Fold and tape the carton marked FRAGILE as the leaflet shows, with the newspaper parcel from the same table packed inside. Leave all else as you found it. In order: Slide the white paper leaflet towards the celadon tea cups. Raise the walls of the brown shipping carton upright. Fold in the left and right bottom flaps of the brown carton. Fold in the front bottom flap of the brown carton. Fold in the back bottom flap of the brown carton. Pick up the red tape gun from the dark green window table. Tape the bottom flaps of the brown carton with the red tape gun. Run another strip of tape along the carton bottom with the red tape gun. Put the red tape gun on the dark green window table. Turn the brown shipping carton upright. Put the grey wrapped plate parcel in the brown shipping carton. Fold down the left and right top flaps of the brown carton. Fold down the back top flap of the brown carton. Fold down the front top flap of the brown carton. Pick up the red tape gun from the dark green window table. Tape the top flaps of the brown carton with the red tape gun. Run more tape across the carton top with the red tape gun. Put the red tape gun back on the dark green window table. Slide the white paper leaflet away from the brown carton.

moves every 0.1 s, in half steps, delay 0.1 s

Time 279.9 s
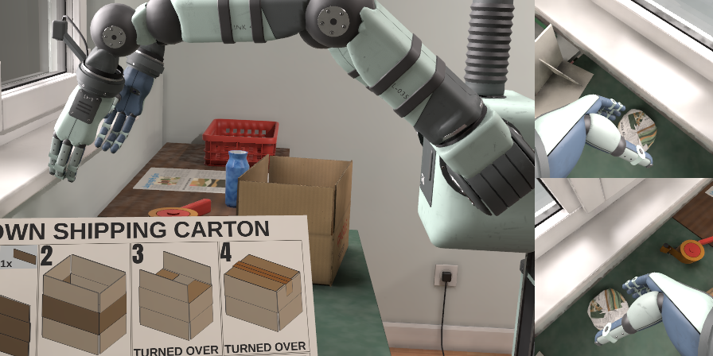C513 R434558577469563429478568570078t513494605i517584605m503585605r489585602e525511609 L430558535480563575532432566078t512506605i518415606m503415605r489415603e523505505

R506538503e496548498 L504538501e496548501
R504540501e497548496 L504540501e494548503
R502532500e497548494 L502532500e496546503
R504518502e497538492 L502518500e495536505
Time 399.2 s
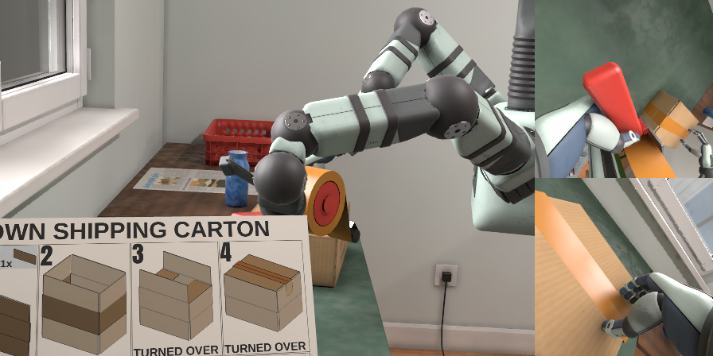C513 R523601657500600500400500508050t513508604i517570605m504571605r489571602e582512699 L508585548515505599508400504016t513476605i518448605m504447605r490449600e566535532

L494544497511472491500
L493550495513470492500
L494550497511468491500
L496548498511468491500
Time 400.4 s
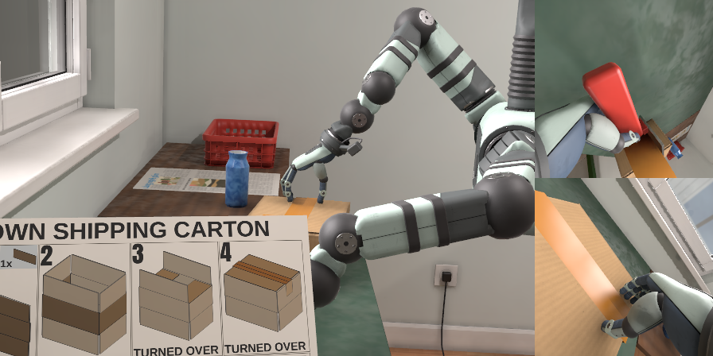C513 R523601657499600500400499508050t513508604i517570605m503571605r489571602e582512699 L504613550470484594497402483016t513476605i517448605m504447605r490449600e584565514

L506498517
Rt500501500 L506494517
L506494517
Rt500501500 L506494517502500500500
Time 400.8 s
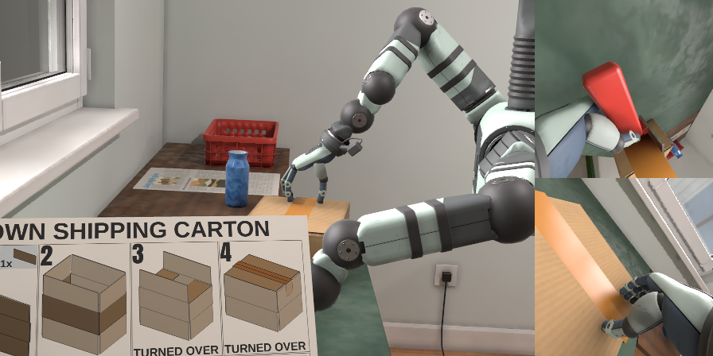C513 R523601656499600501400499509050t512508604i517570605m503570605r489571602e582512699 L504613552469484594497402483016t513476605i517448605m504448605r490450600e585565514

hold
L505494509
hold
Rm501502500
L505498509
L503500510500502500500
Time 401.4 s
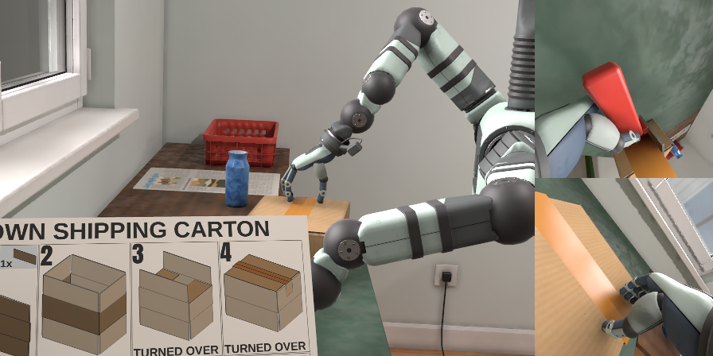C513 R523601657500600501400500509050t512508604i517570605m503570605r489571602e582512699 L504613553469484594497402483016t513476605i517448605m504448605r490449600e585566514

Rm501501501 L503500510
L502498512
Rt501500500 L505496511500500500500
hold
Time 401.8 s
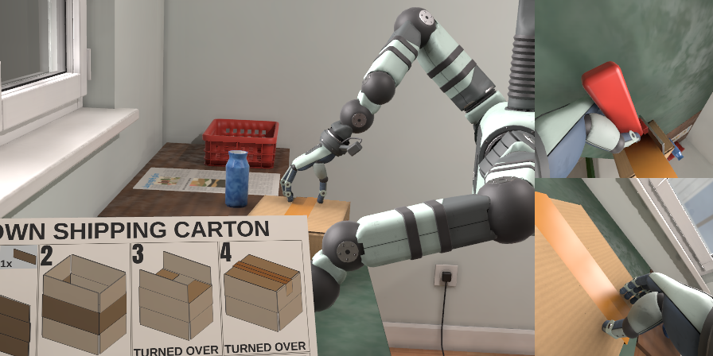C513 R523601657500600501400500509050t512508604i517570605m503571605r489571602e582512699 L504614553469485594497401483016t513476605i517448605m504448605r490450600e585566514

Rt502500500m501501501
hold
L503494506
L502492500500502500500
L501492492498502500500
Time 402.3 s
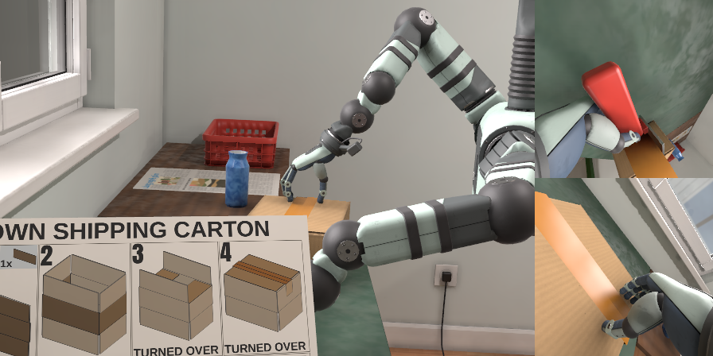C513 R523601657500600501400500509050t513508604i517570605m504571605r489571602e582512699 L504614553469486594497401484016t513476605i517448605m504448605r490450600e584565514

L500490486498502498500
L500484482498502500500
Rt501501501 L500472482496500501500
L498462482496500501500
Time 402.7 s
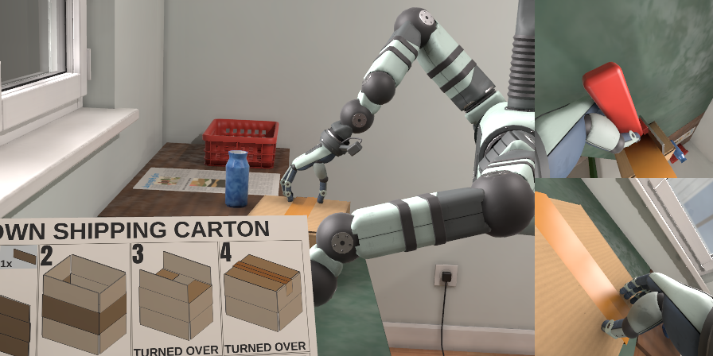C513 R523601657500600501400499509050t513508604i517570605m504571605r489571602e582512699 L503612549471489595496401487016t513476605i517448605m504447605r490449600e582563515

L496460481496500501500
Rm500501501 L500460488496508501500
L508454499493520505500
L513446510493530507500
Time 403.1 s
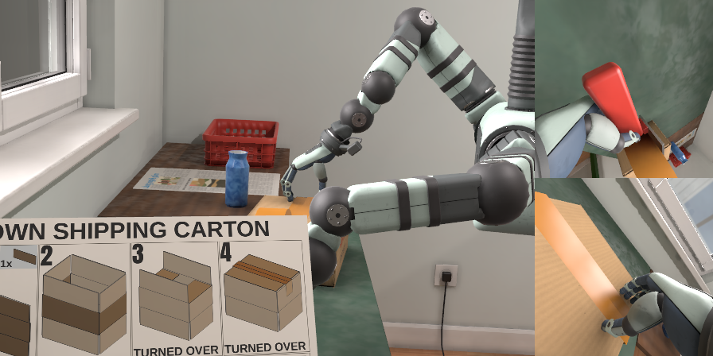C513 R523601657500600501400500509049t513508605i517570605m504571605r489571602e582512699 L502604545475493597497400492016t513476605i517448605m504447605r490449600e577556517

Rt501500499 L514444516493532507500e440440545
L514446516493530507500e445440551
L516448514493530507500e451442552
Rt499500500 L516450514493532507500e459442555
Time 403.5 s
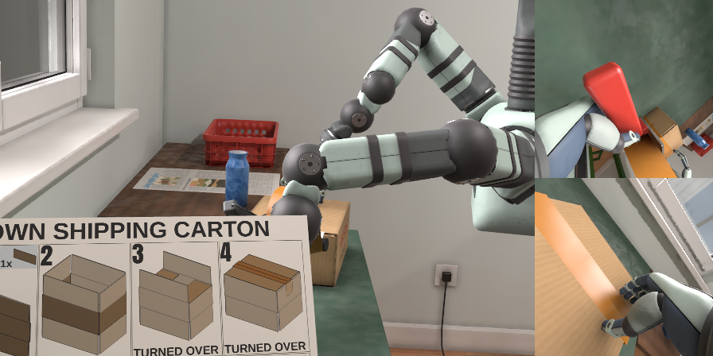C513 R523601657500600501400500509049t513508604i517570605m503570605r489571602e582512699 L505593547498499600502400499016t513476605i517448605m504447605r490449600e567543527

L514450516493532507500e465448554
L512460514495524505500e475466541
Rm500502500 L509480507
L506496503502502500500
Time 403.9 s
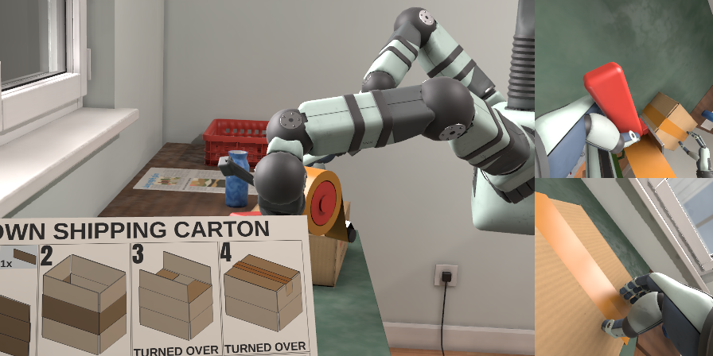C513 R523601657499600500400499509049t513508604i517570605m503570605r489571602e582512699 L508584549517506598508400504016t513476605i517448605m504447605r490449600e563534535

Rt499499500
hold
R505498505 L504500519499496490500
R507482507m500501501e504498501 L501502540497486473500
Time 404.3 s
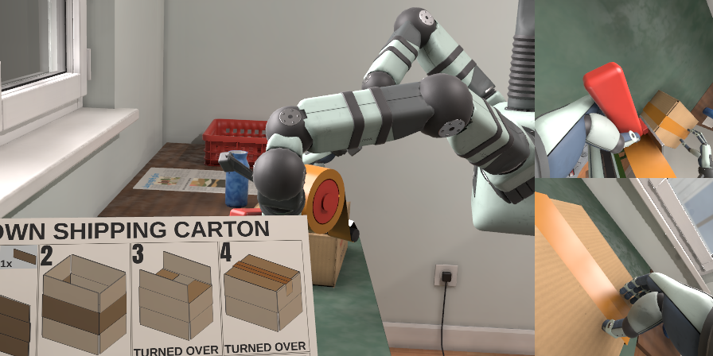C513 R523601657500600500400500509050t512509604i517570605m503571605r489571602e583512699 L508584549517505598507400504016t513476605i517448605m504447605r490449600e563533535

R505466511500502500500 L497500558497480463500
R505460511m500499500 L496498564495478459500e482504516
R515458524 L494498564495478459500e489502511
R534458549 L494498562495480459500e487504510
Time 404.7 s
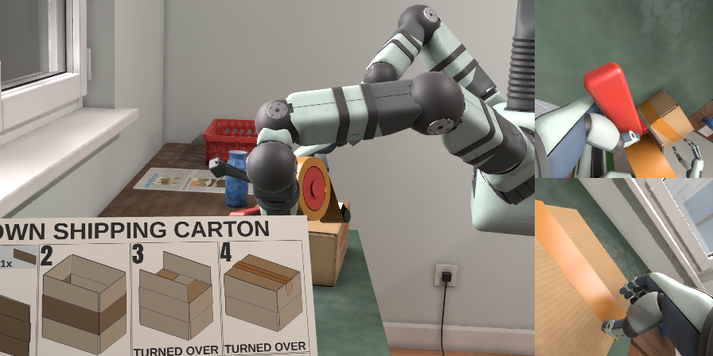C513 R525593660500600501400500510050t512508604i517570605m503572606r489571602e587509703 L506584562503507600476403507016t513476605i517448605m504447605r490449600e561533537

R548458569500496500500m500499500 L494498564495480459500e482506514
R553462575 L492498565495478461500e480510516
R553464573500496500500 L490498563495478461500e478512517
R554462569500494500500 L492500560495478459500e480510518
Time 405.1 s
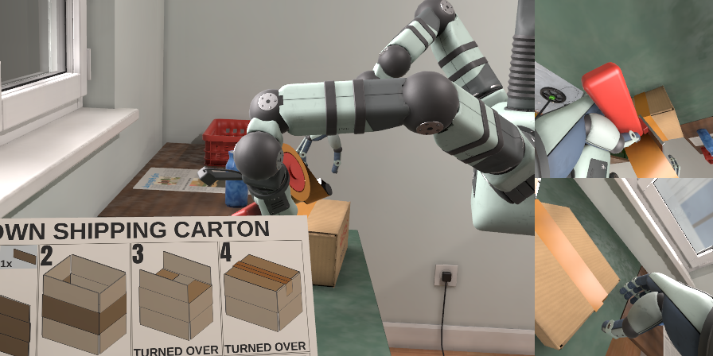C513 R534585673500600500400500507050t512508604i517570605m503571606r489571602e602506719 L503583574491512599451413506016t513476605i517448605m504447605r490450600e558534540

R552460569500494500500 L494500562495478459500e480514516
R551462571500496500500e562520564 L494498564495478461500e478516517
R549462573500496500500e549542573 L494496566495478461500e478516517
R545462574500496498500e539556572 L494498566495478461500t502460478i499527486r501506497e480520514
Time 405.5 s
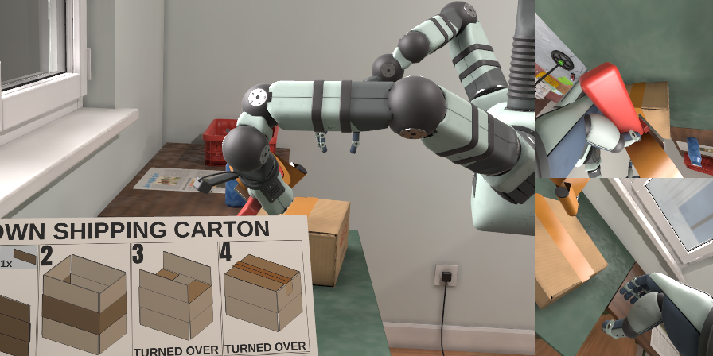C513 R544577688500600500400500503050t512508604i517570605m503571606r489571602e618512737 L500583587480522596426432500016t515476605i517448605m504448605r490451600e554537543

R535472559500496498500e524544547 L496498564495478461500e480522514
R519486527e504516515 L496496564497478461500e480522516
L496496562497478461500e482522518
L494498560497478461500e479524522
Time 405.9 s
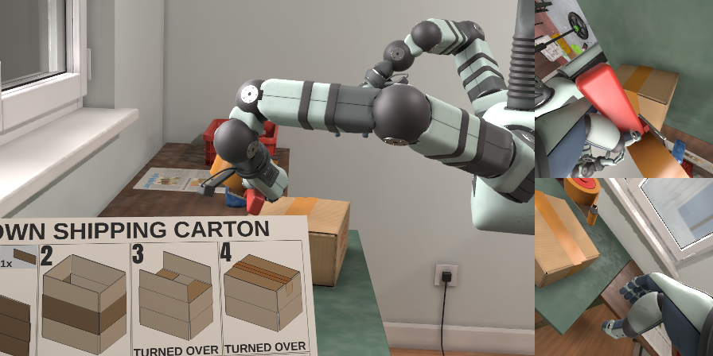C513 R550572697500600500400500501050t512508604i517570605m503571606r489571602e622519744 L498583601473533590410457489016t515476605i517448605m503449605r490452599e550541547

L494496562495478461500t500460478r500504498e479522524
L494496564495480461500
L494496564497480461500
L492498565497478461500e478528531
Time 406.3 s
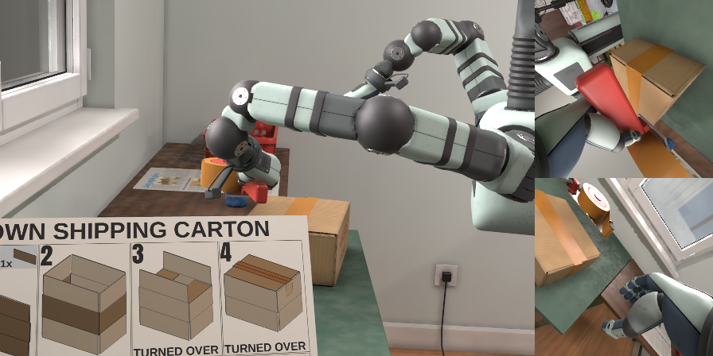C513 R550572697500600500400500501050t512508604i517570605m503571606r489571602e622519744 L496583614472546584404485476016t516476605i517448605m503449605r490452599e544546554

L496498550498482471500t499459477r500503499
R504500502 L501498524500492488500
hold
hold
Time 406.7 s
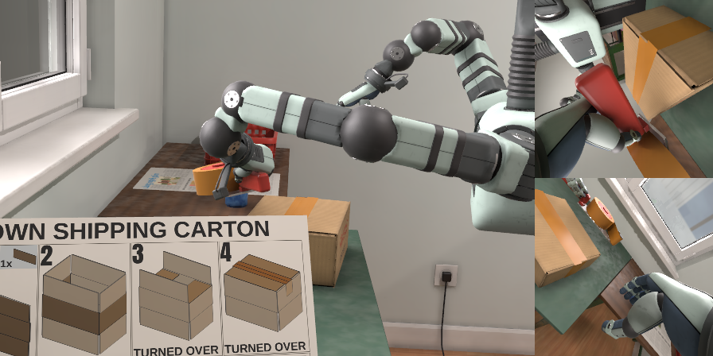C513 R550572697500600500400500501050t512508604i517570605m503571606r489571602e622519744 L494583623472553580406502466016t515476605i517448605m503449605r490452599e542548558

hold
Lt498459478
L506498501501500504500
R504500502
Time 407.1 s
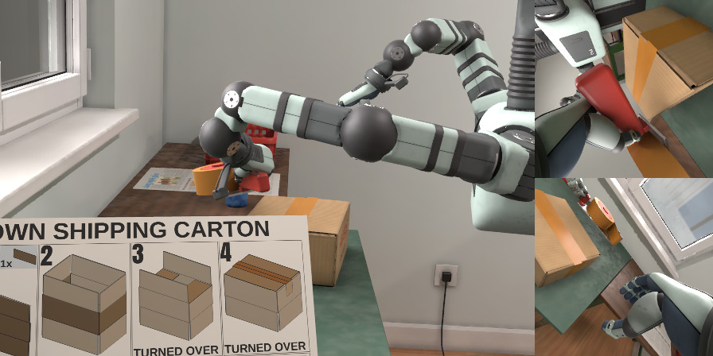C513 R550572697500600500400500501050t512508604i517570605m503571606r489571602e622519744 L494583623472553580406501467016t515476605i517448605m503449605r490452599e542549557

hold
hold
B501500500
B507501498
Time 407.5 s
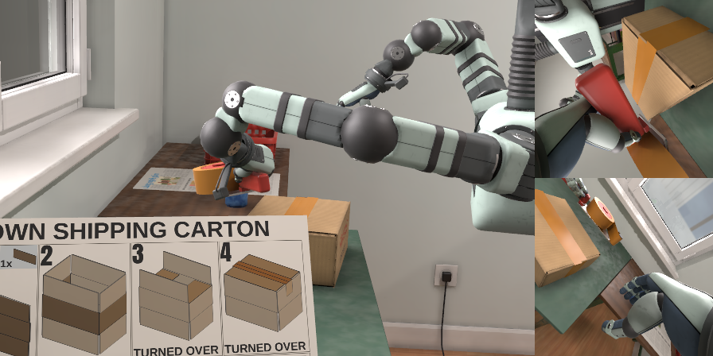C513 R550572697500600500400500501050t512508604i517570605m503571606r489571602e622519744 L494583622472553580406500467016t515476605i517448605m503449605r490452599e542549557

B517503494
R498502504 Lt498459477m501509496 B529505490
B540506488
L492504501 B547507486
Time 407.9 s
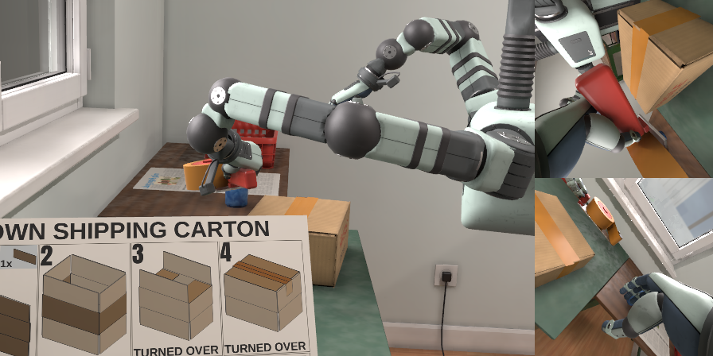C513 R541571700500600500400500504050t512508604i517570605m503571606r489571602e613518745 L484582627474553581405500469016t514476605i517448605m504449605r490452599e528549561

B549507485
B547507485
B542506486
B533505489
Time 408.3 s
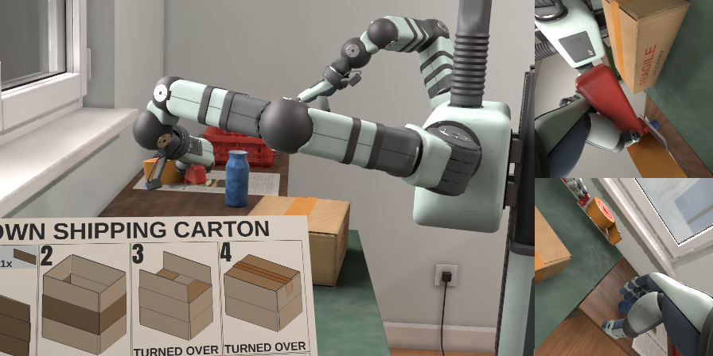C513 R523572707501600500400501508050t512508604i517570605m503571606r489571602e598518748 L462583636478553582404500474016t514476605i517448605m505449605r490452599e505548568

B523504492
B511502496
hold
hold
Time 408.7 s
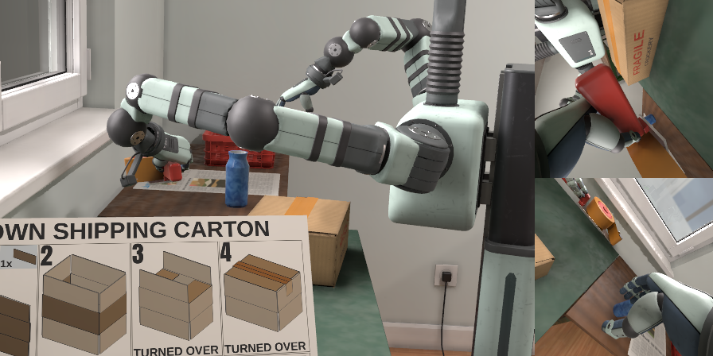C513 R518572709501600500400501510050t512508604i517570605m503571606r489571602e593518749 L456583639479553582403500475016t514476605i517448605m505449605r490452599e498548570

Lt497459478m500508496
hold
hold
hold
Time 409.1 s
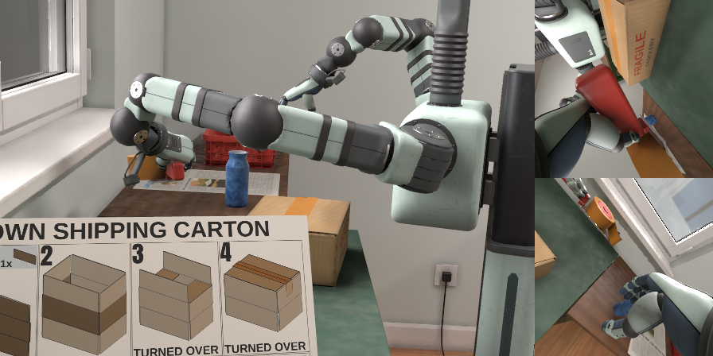C513 R518572709500600500400500510050t512508604i517570605m503571606r489571602e593518749 L456583639479553582403500475016t512476605i517448605m505448605r490451600e498549570

hold
L504528501
L504560499500500500500
L501576494498500500500
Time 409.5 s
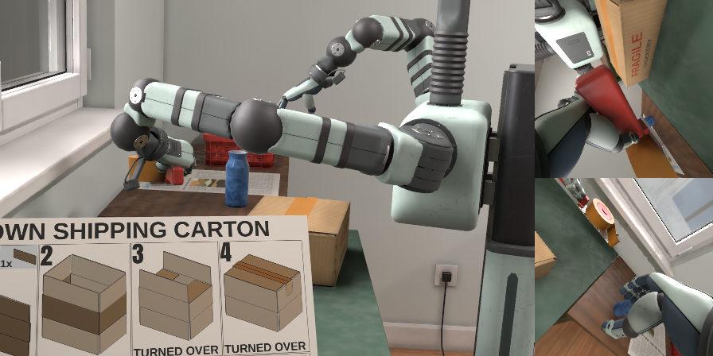C513 R518572709500600500400500510050t512508604i517570605m503571606r489571602e593518749 L457589639479553582403500475016t511476605i518448605m505447605r490450600e497552569

L499574496
L502574496500500502500t501460478m500510495r501506498
L506572497
L508570497500500500500
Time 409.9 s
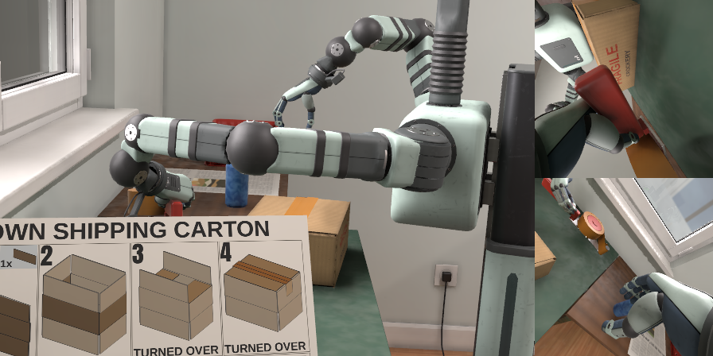C513 R518572709500600500400500510050t512508604i517570605m503571606r489571602e593518749 L457606638479555581403500475016t511476605i518448605m505447605r490450600e497561568

L506564497498500500500
L504546501496502501500
L503528504496500501500
L501520504494500499500t502460478
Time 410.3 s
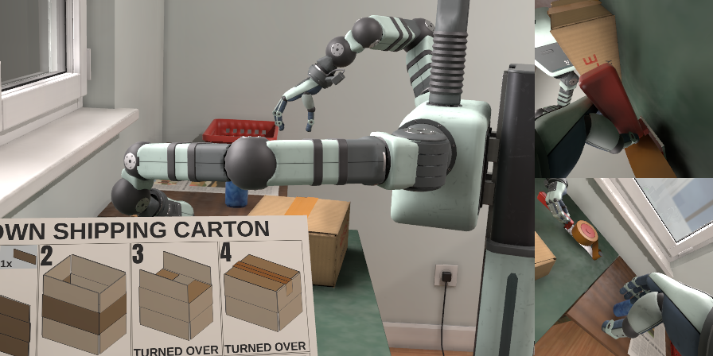C513 R518572709500600500400500510050t512508604i517570605m503571606r489571602e593518749 L458617637479557580403500475016t511476605i518448605m505448605r490450600e496566569

L502520502492500499500
L499520504492500499500
L501520504492500499500
L502512502
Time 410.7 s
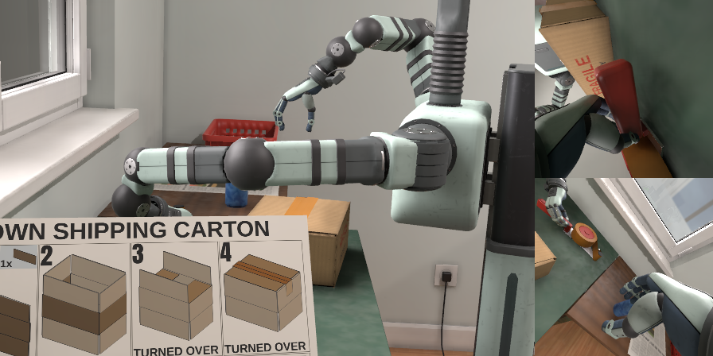C513 R518572709500600500400500510050t512508604i517570605m503571606r489571602e593518749 L458621638480560577403500476016t511476605i517449605m505448605r490449600e495566572

hold
Lt503459478r501505498
hold
L500504502498500498500t502468486i499520491m499507498r500504499
Lt500488497i500507498m500502499r500502500
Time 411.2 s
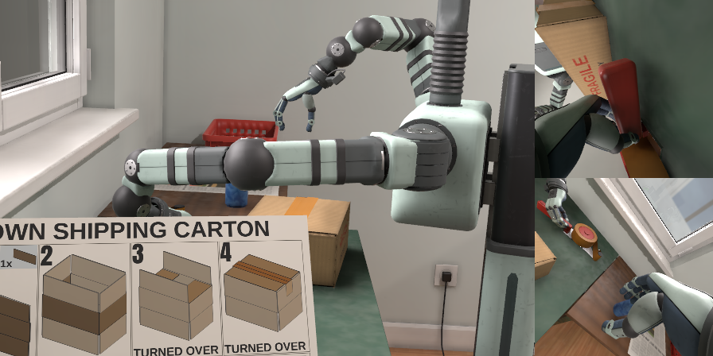C513 R518572709500600500400500510050t512508604i517570605m503571606r489571602e593518749 L458621638481561577403500476016t511477605i518449605m505448605r490449600e495566573

Lt500501500i499500500m501500500r500500501
Li498499500m501500500r500499500
L500504502m500499500
Lt500500499i500499500r500498500
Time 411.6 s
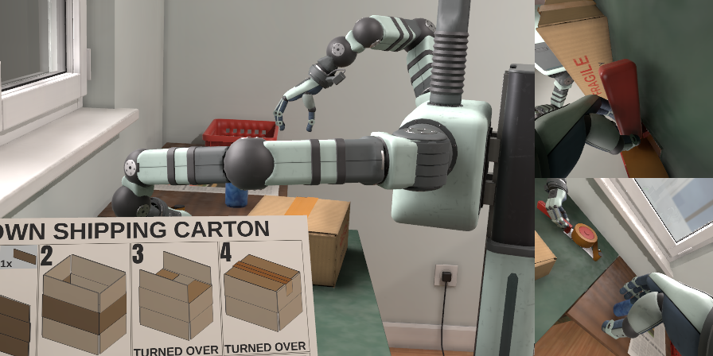C513 R518572708500600500400500510050t512508604i517570605m503571606r489571602e593518749 L458621638481561577403500476020t511479605i517447605m505446605r490448600e495566573

Lt500502499i500497499m500497499r500497500
Lt501506500i500493500m500493500r500492501
Lt501508500i500490500m499490500r500486502
Lt501508500i500488500m499489500r500485502
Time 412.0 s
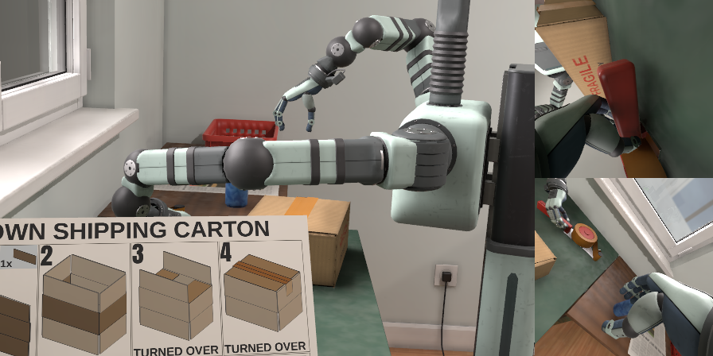C513 R518572709500600500400500510050t512508604i517570605m503571606r489571602e593518749 L458622638481561577403500476032t511484604i517440605m505440605r490440601e495566573

Lt501508500i500488500m499488500r500487501
Li500492500m499492500
Li500497500m499496500r500497500
Lr500501500
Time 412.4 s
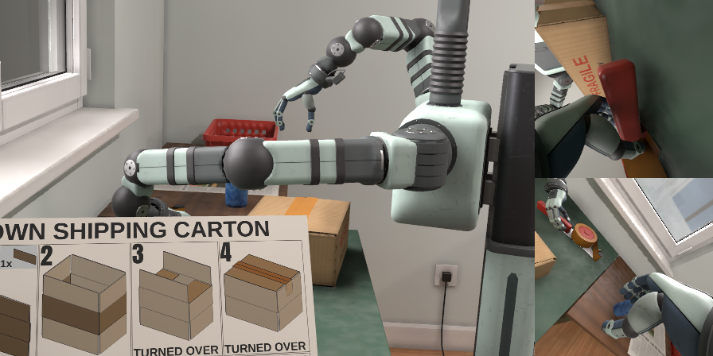C513 R518572709500600500400500510050t512508604i517570605m503571606r489571602e593518749 L458622638481561577403500476050t512492604i518430605m503429605r490428602e495566573

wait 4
L502496500
L500472498496500499500
L501446496492500499500
L502432496492500499500
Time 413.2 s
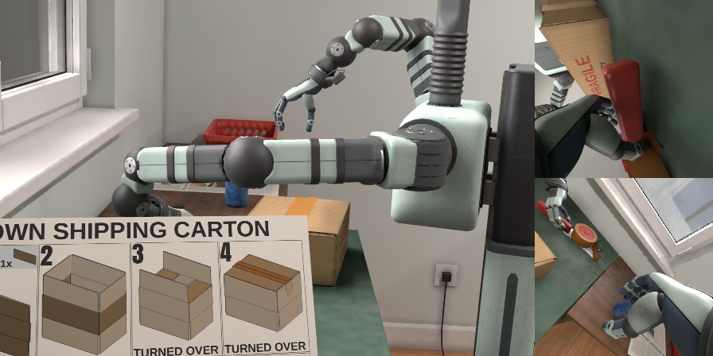C513 R518572708500600500400500510050t512508604i517570605m503571606r489571602e593518749 L458618637481563575403500475051t512492604i518430605m503429605r490429602e495562572

L504430497492500497500
L504430497492500497500
L504436497492500499500
L504462499
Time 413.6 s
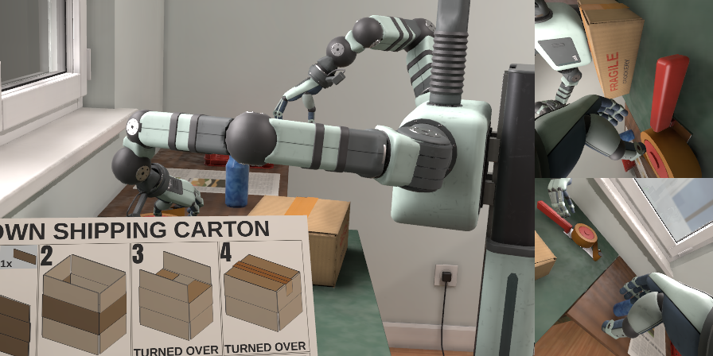C513 R518572709500600500400500510050t512508604i517570605m503571606r489571602e593518749 L458602636481567572403500475051t512492604i518430605m503429605r490429602e496552573

hold
hold
hold
hold
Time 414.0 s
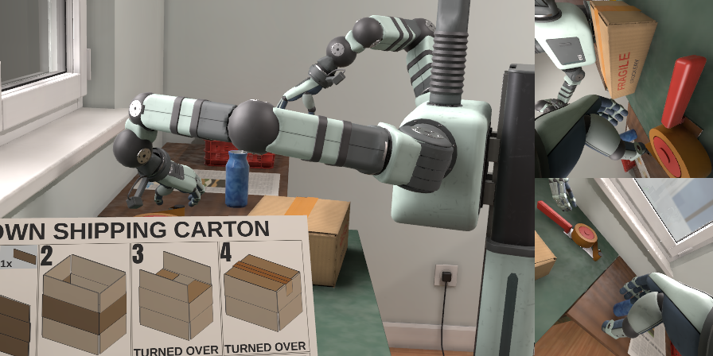C513 R518572708500600500400500510050t512508604i517570605m503571606r489571602e593518749 L459599635482568571403499475051t512492604i518430605m503429605r490429602e496551573

L500500502
L498500502
hold
L500502502
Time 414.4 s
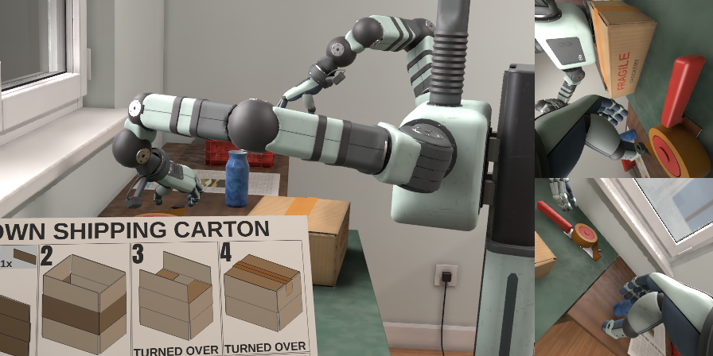C513 R518572709500600500400500510050t512508604i517570605m503571606r489571602e593518749 L458599635482568571403499475051t512492604i518430605m503429605r490429602e496551573

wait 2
R500498502 L500496502
R500486502e497480496 L500486502e500484498
R500470502e496464498 L502470502e501468496
R502456502e496454498 L502456500e500456498
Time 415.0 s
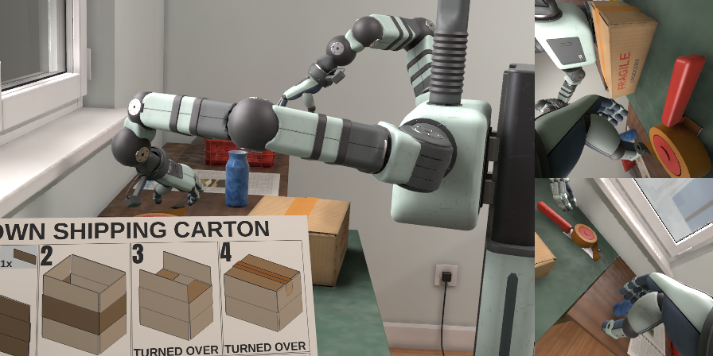C513 R518569709500600500400500510050t512508604i517570605m503571606r489571602e593515749 L458597635482568571403499475051t512492604i518430605m503429605r490429602e496547573

R502448502e499450494 L502448502e502450500
R500450502e499450494 L502450502e502452500
R500458502e497454496 L502456502e500456498
R500462502e496456498 L500460502e500458498
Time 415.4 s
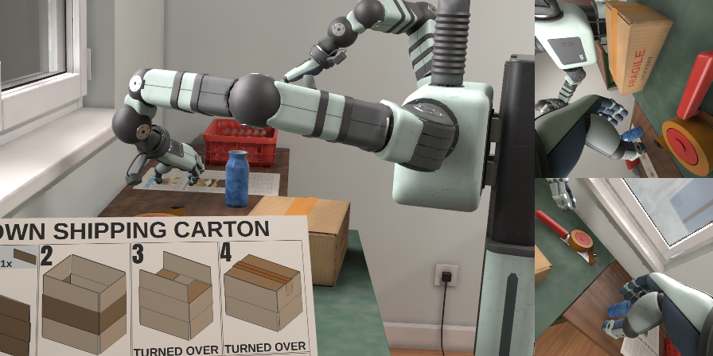C513 R518558708500600500400500510050t512508604i517570605m503571606r489571602e594505748 L458586635482568571403499475051t512492604i517430605m503429605r490429602e497537573

R500460502e499454496 L500458502e500456498
R500460502e499454496 L500460502e500458500
R502468502e496458499 L502468502e500464498
R501484504e494470501 L502484502e499476496
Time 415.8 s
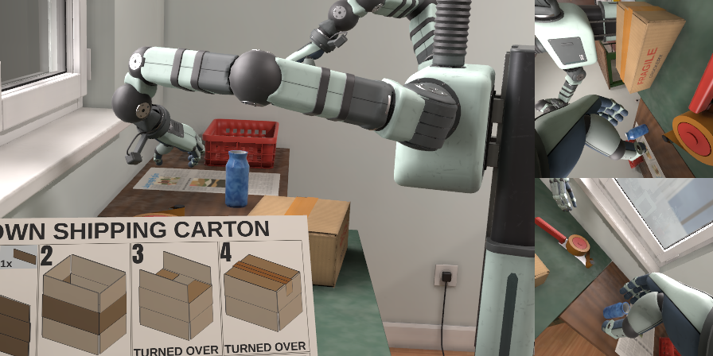C513 R518549708500600500400500510050t512508604i517570605m503571606r489571602e594496749 L458577635482568571403499475051t512492604i518430605m503429605r490429602e496528573

L500496502e502490498
hold
hold
R500498502
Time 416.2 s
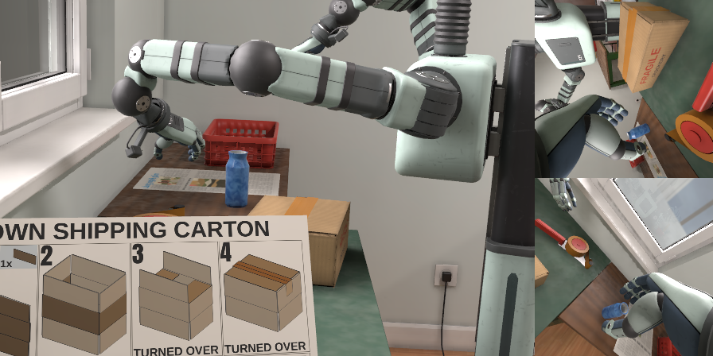C513 R518548709500600500400500510050t512508604i517570605m503571606r489571602e593495749 L458576635482568571403499475051t512492604i518430605m503429605r490429602e496527573

Li500501500
L499500504504512515500t500496500i500504500m500504500r500504500
L497498506509530539500t500495500i500505500m500505500r500505500
L495496505513544556500
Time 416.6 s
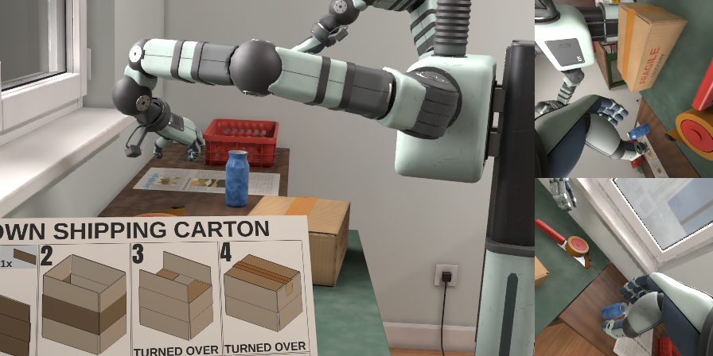C513 R518548708500600500400500510050t512508604i517570605m503571606r489571602e593495749 L458576635481565574402492482047t512491604i517432605m503431605r490431602e497525573

L496494501514552562500t501489499i500506500
L498492500514556562500t500499500i500501500
L498492498516560563500t500494499i500503500m500503500
L499492494516566563500t500504500i500498500m500501500
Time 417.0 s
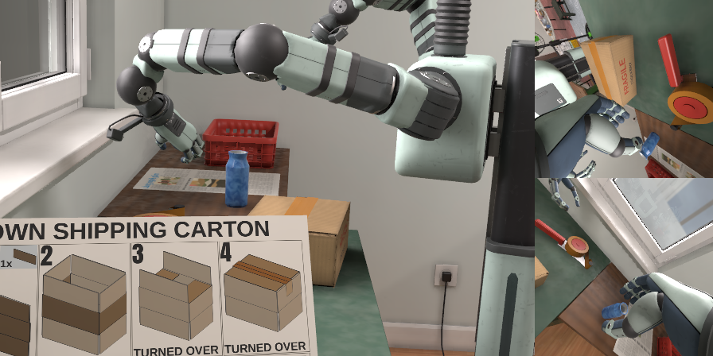C513 R518548709500600500400500510050t512508604i517570605m503571606r489571602e593495749 L457574635487548587416448516036t513484604i517436605m503434605r490434602e499518572

L501490490516568563500
L504490488516572563500
L504490482516574561500
L505490476515578558500
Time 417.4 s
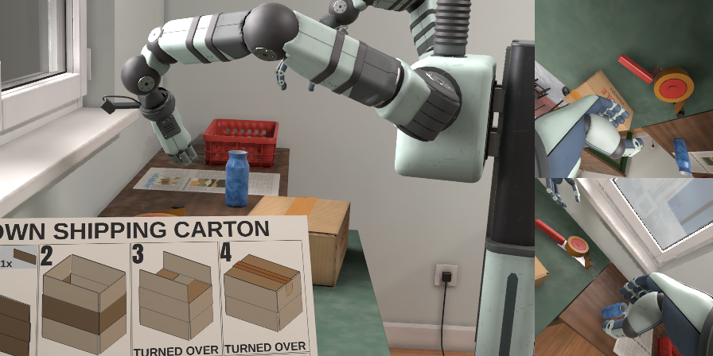C513 R518548708500600500400500510050t512508604i517570605m503571606r489571602e593495749 L458572632516536592465415540039t513487604i517435605m503435605r490434602e503509572

L506490470515580556500
L507490463514580552500
L508492455514582550500
L507492448514582548500
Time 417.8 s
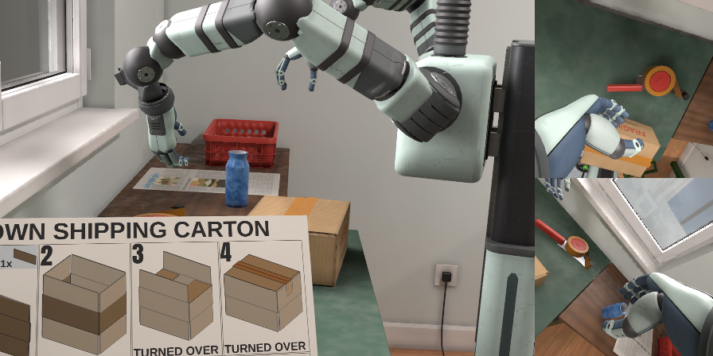C513 R518548708500600500400500510050t512508604i517570605m503571606r489571602e593495749 L460570624552541575526409532040t513487604i517435605m503435605r490434602e507501572

L505490444512582546500
L504488440511584544500
L504486436509584541500
L500484434509580539500
